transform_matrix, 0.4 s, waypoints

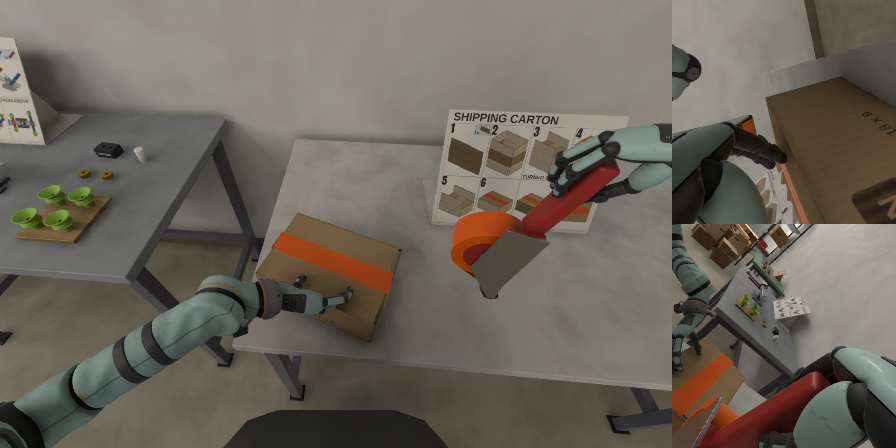R 365 -282 384, 18 24 -95, 40 87 29, 16, tips 10 24 104, 17 51 105, 3 54 105. L 385 22 114, 74 -36 -56, 39 92 -7, 80, tips 11 7 102, 18 -83 106, 3 -90 105. Base. Head 0 45. Camera 118 -1 621, 64 0 -76, 0 -100 0
right matrix: -0.902 0.395 0.175 0.365 0.428 0.870 0.243 -0.282 -0.057 0.294 -0.954 0.384; gripper: 0.016; thumb: 0.010 0.024 0.104; index: 0.017 0.051 0.105; middle: 0.003 0.054 0.105
left matrix: -0.541 0.391 0.744 0.385 0.172 0.918 -0.358 0.022 -0.823 -0.065 -0.564 0.114; gripper: 0.080; thumb: 0.011 0.007 0.102; index: 0.018 -0.083 0.106; middle: 0.003 -0.090 0.105
base: 0.000 0.000 0.000
head: -0.001 0.781

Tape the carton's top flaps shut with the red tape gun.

right matrix: -0.902 0.395 0.176 0.366 0.429 0.869 0.246 -0.282 -0.056 0.297 -0.953 0.385; gripper: 0.001; thumb: 0.016 0.054 0.091; index: 0.016 0.032 0.096; middle: 0.004 0.040 0.099
left matrix: -0.542 0.391 0.744 0.387 0.189 0.919 -0.345 0.023 -0.819 -0.046 -0.572 0.106; gripper: 0.078; thumb: 0.017 0.007 0.102; index: 0.026 -0.077 0.107; middle: 0.003 -0.089 0.106
